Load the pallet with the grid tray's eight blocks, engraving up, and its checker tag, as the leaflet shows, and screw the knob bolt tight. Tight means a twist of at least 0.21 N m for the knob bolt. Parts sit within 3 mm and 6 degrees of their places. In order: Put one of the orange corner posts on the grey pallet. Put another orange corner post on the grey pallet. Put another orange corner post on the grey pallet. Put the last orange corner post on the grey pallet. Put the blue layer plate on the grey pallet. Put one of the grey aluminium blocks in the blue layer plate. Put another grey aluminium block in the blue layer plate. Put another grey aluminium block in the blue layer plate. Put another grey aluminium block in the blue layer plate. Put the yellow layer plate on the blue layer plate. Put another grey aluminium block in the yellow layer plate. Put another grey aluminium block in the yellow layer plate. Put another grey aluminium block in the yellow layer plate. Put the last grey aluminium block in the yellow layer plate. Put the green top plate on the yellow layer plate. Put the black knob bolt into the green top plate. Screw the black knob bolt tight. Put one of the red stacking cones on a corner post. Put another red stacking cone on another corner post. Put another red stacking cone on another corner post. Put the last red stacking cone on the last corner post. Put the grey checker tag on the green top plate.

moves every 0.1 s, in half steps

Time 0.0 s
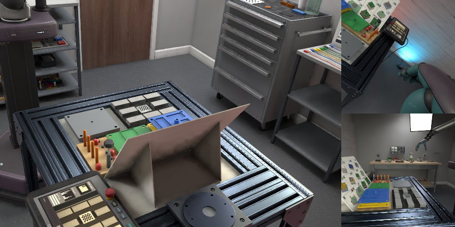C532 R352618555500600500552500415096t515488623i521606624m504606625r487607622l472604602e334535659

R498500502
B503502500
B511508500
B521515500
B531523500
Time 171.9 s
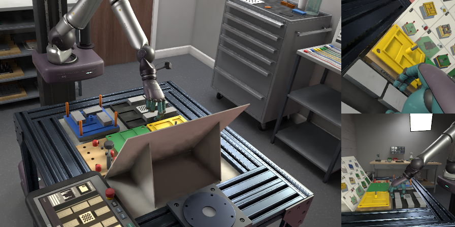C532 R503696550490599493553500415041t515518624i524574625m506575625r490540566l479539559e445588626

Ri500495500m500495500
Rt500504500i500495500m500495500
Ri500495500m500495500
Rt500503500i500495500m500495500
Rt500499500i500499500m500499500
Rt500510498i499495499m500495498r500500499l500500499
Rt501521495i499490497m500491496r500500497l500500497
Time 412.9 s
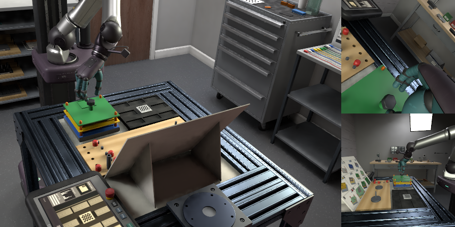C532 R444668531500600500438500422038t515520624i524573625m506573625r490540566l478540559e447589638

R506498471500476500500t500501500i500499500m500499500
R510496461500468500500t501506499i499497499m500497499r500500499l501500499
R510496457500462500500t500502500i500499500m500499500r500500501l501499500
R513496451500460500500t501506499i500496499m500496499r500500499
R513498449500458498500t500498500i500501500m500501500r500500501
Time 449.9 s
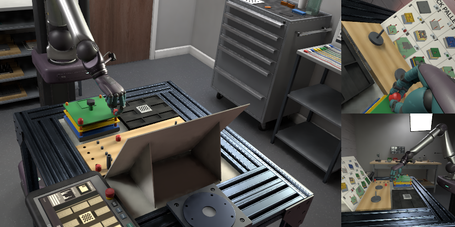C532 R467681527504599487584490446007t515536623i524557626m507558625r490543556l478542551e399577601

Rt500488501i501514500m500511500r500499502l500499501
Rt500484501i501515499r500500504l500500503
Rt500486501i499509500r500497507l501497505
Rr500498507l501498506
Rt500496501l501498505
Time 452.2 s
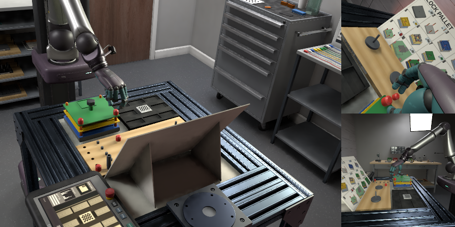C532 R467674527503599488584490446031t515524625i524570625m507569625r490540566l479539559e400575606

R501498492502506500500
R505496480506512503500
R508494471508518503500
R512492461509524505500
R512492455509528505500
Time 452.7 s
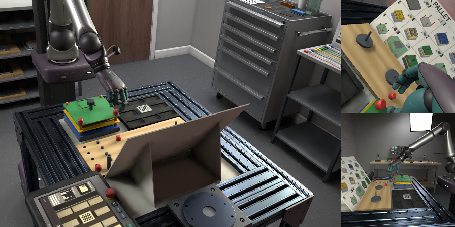C532 R469673522500600492578495437031t515524625i524570625m507569625r490540566l479539559e405576605

R513494453510530503500
R510498455508532501500
R510504459504534499500
R510510461503534496500
R507514463499532494500
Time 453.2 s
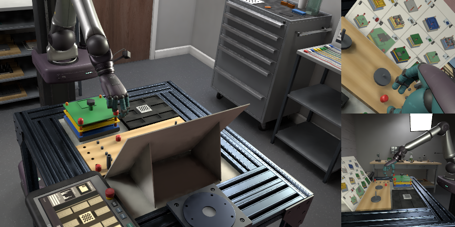C532 R471674513499600497562498421031t515524625i524570625m507569625r490540566l479539559e415579603

R507518465499530494500
R504522470499526496500
R503528476498520498500
R503534482498514498500
R502538486
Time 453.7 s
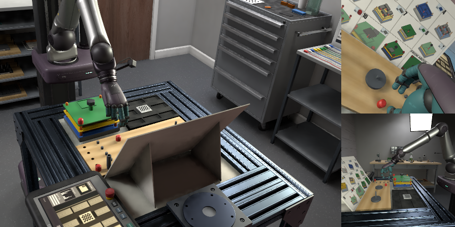C532 R473680508502600496549496413031t515524625i524570625m507569625r490540566l479539559e423583601

R499540492
R499540496500502500500
R498536500
R498530502
R500520502
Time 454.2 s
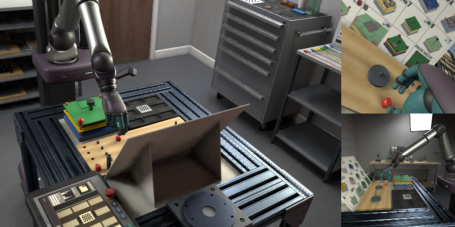C532 R473687507502600496548496412031t515524625i524570625m507569625r490540566l479539559e425585597

R498514502
hold
hold
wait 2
R500500500
R500502500
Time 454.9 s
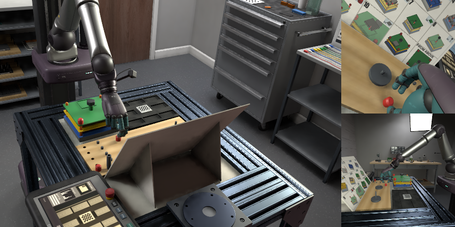C532 R473689507501600496548496412031t515524625i524570625m507569625r490540566l479539559e426586596

R498506500
R496510499
R496516501
R498518502
R498518502
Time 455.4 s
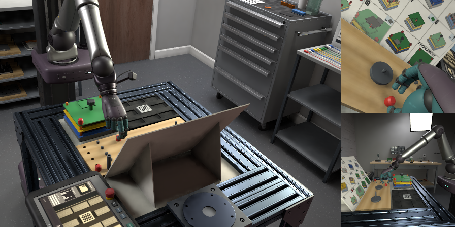C532 R473691507501600496548496412031t515524625i524570625m507569625r490540566l479539559e426587595

R498516502
R498516502
R498514500
R498512500
hold
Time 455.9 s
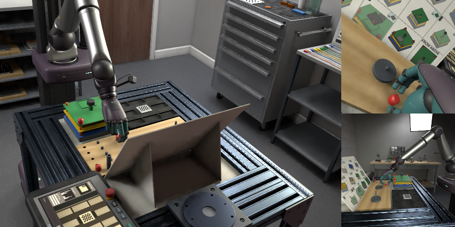C532 R473694507501600497548496412031t515524625i524570625m507569625r490540566l479539559e426588593

hold
R498500502
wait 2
Rt500505500i500495500m500495500
hold
Rt500505500i500495500
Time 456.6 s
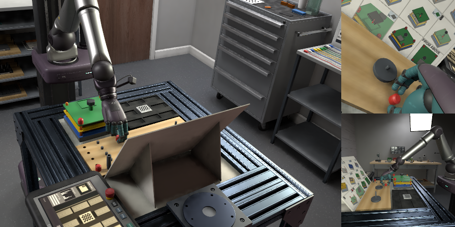C532 R473695507501600496548496412027t515526625i524568626m507567625r490540566l479539559e426588593

Rt500505500i500494500m500495500
Rt500504500i500495500m500495500
Rt500504500i500494500m500495500
Rt500505500i500494500m500495500
Rt500500499i500494500m499500500
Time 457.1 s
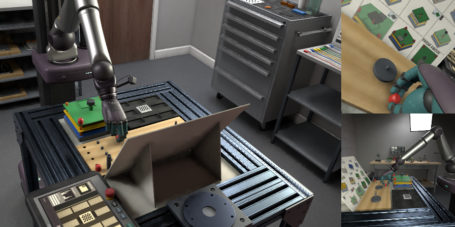C532 R473695507501600496548496412014t515531625i524560626m507561626r490540566l479539559e426588593

Rm500501500
Rt500507498i499498499m500497498
Rt501513497i499497498m500494498r500500498l500500498
Rt501510498i499499499m500496499r500500497
Rt501509498i499497499m500495499l500500497
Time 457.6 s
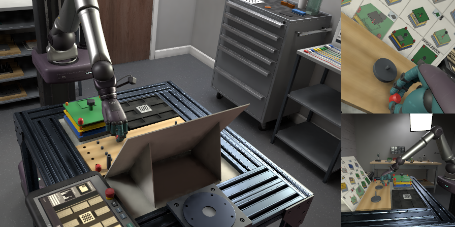C532 R473695507501600496548496412011t515533624i524558626m506561626r490540564l479539558e426588593

Ri499496499m500494498r500500497
Ri499495498r500500497l501501498
Rl501501498
R496496501r500500497l500501498
R496490501
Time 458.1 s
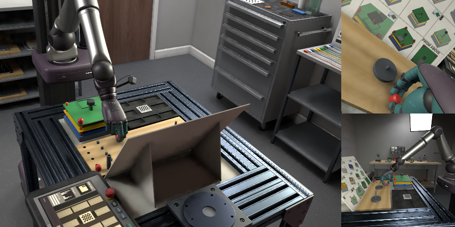C532 R473695507501600496548496412011t515533625i524557625m507560626r490541561l479540555e426588593

R496482501i499497499r500501497l500500498
R498472502
R497462504l500501498
R495452503e498484526
R493442503r500501499
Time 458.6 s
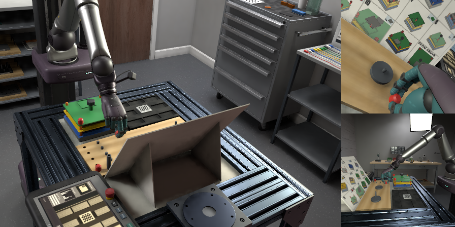C532 R472689507501600496548496412012t515532625i523557625m507560626r490541557l479541552e425586596

R491436505
R485432508500498500500
R474434512500494500500
R465436519500490500500
R452444525498486500500
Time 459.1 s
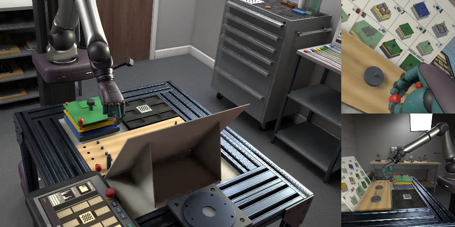C532 R469677509502600496550496413012t515532625i523557625m507560626r490542557l479541552e420581602

R437450529498484498500
R430460535498482498500
R428468540500480500500
R427478544500480500500
R425486546500482500500
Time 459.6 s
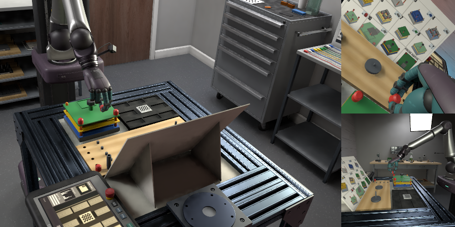C532 R456669516503600495560495420012t515532625i523557625m507560626r490542557l479541552e406575609

R423492546500484500500
R421496547500484500500
R419498547500486500500
R419500547500486500500i500497499m499494497
R421500545500486500500
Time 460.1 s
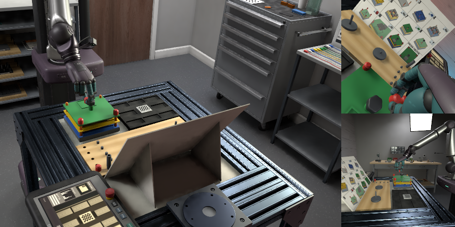C532 R441668525503600495568494427012t515532625i523557625m507560626r490542557l479541552e396572617

R425502546500488500500
R429506542500490500500
R436510539500492500500
R443514534502492500500t501510497l500500499
R451520529r500501499
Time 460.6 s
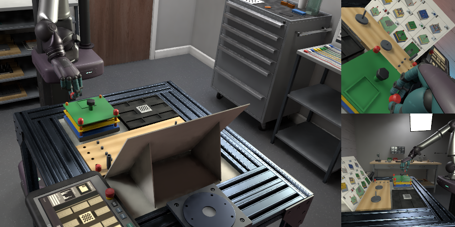C532 R427670533503600495573494432011t515532625i524557625m506560625r490542557l479541552e393571624

R460522523500496500500
R469524520m500494497
R478524513500498500500
R486522510t500510497
R491518505i499496499
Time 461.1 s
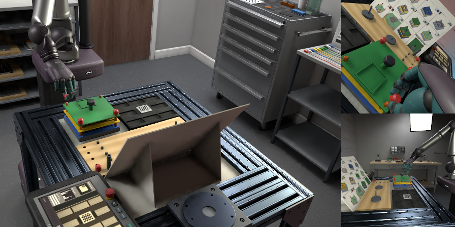C532 R421674537504600496575495434011t516533624i524557625m506560625r490543556l478541551e392571624

R493512503m500493497
R496508501t500511497
hold
hold
hold
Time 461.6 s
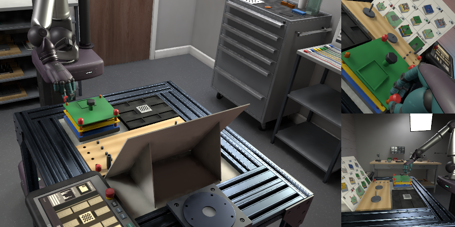C532 R420676537503600496575495434011t516533624i524557625m507560625r490543556l478541551e392571623

Rt500512497
hold
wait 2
R500500502
R500502502
R500504502
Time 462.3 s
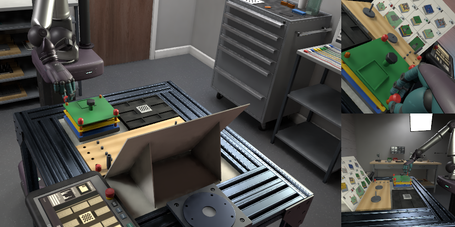C532 R421676537503600496575495434011t516533625i524557625m507560625r490543556l478541551e392571623

R500506502
R498508500
R498508502
R498508502
R498508502
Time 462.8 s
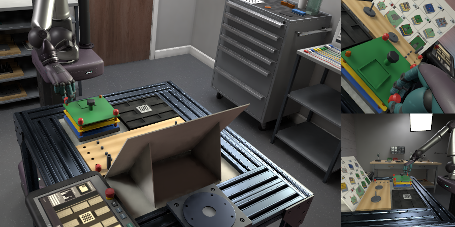C532 R421678537504600496575495434011t516533625i524557625m507560625r490543556l478541551e392571621

R498510502
R498510502
R498508502
R498508502
R500506502
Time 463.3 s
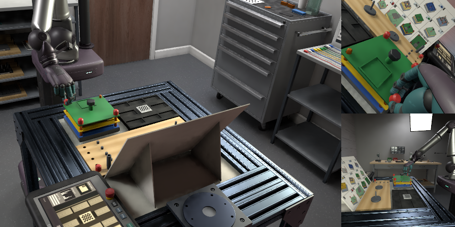C532 R420680537503600496575495434011t516533625i524557625m507560625r490543556l478541551e392571620

R500506502
hold
R498502502
hold
hold
R498502500
R500504500
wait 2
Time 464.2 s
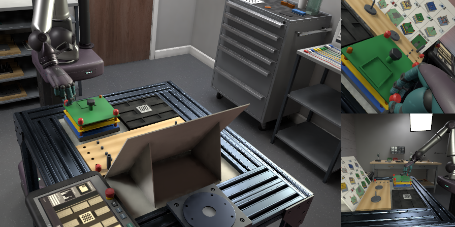C532 R420681537504600496575495434011t516533625i524557625m507560625r490543556l478541551e392571619

hold
Rt500506498i500498499m500496498
Rt500501500i500501500m500499500
Rt500498500i500502500m500502500
Rt500496500i500505500m500504500
Rt500490500i501513500m500511500r500499502l500499501
Rt500490499i500512500m500511500r500497503l501497503
Rt500494500i499507500m500505500r500499505l500498505
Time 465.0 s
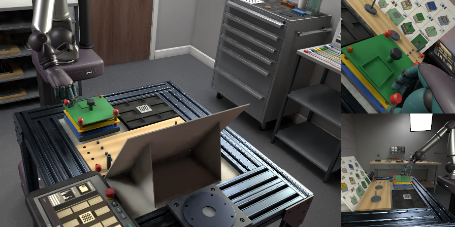C532 R421681537503600496575495434033t515523624i524570625m507571625r490541558l479539553e392571619

Rt500499500r500499503
Rr500500502l500500503
Rr500501504l500501503
Rr500500504l500501503
R500494500l500500502
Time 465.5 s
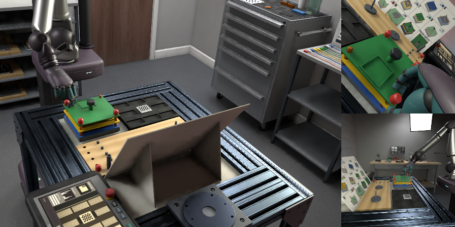C532 R421681537503600496575495434032t515523625i523570625m507570625r490542563l478540558e392571619

R500490500r500499503l501499502
R498484500r500499502
R498478502
R498474502
R500472502
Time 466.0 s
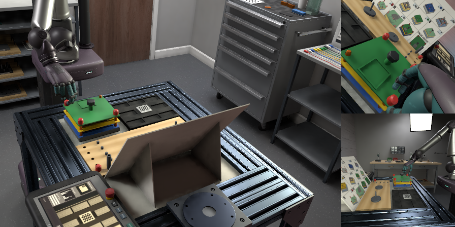C532 R420678537504600496575495434032t516523625i523570625m507570625r490540566l479539560e392571621

R498474502
R498478502
R500482502
hold
hold
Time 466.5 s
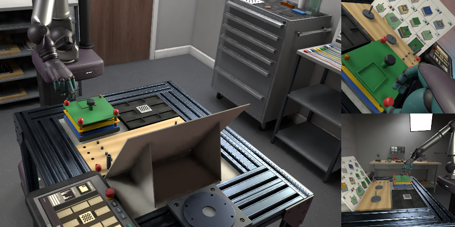C532 R421674537503600496575495434032t516523625i523570625m507570625r490540566l479539560e392570624

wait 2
R499496496500504500500t500502499
R499492490500508498500t499501500i500499500m500499500
R503486478502516498500
R505480466502524498500
R510476455502532498500
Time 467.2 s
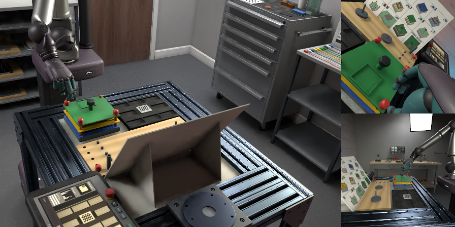C532 R421672534504600497570495429030t515524625i523569625m507569625r490540566l479539560e393571624

R514474447503538496500
R518478442503542496500
R525486441503544496500
R531492440501544496500
R533496438501544496500
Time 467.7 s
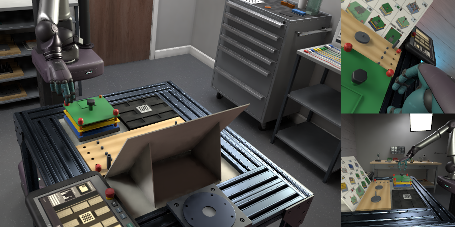C532 R425669523505600498547496412030t515524625i523569625m507569625r490540566l479539560e395571620

R535496436501544496500
R536496434501544496500
R535496436501544496500
R535498436501544496500
R537500437501546496500
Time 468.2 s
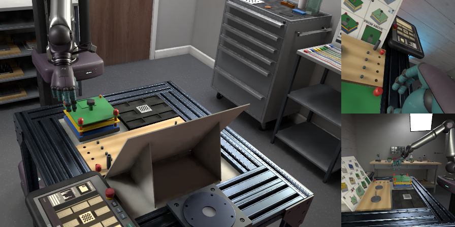C532 R432668510507600497518496402030t515524625i523569625m507569625r490540566l479539560e405574612

R540500435499546496500
R542502435498544498500
R542504433496544497500
R542506435496544497500
R543508437497544495500
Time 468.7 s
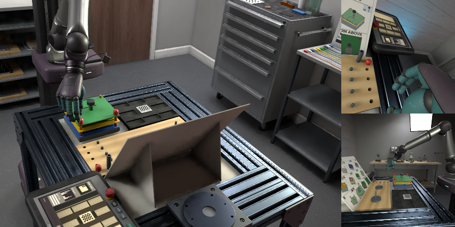C532 R441669496508600495487496401030t515524625i523569625m507569625r490540566l479539560e424581605

R543508437499544496500e602568468
R543508437499544496500
R543508437499544496500
R541510437499542496500
R539510439498538498500
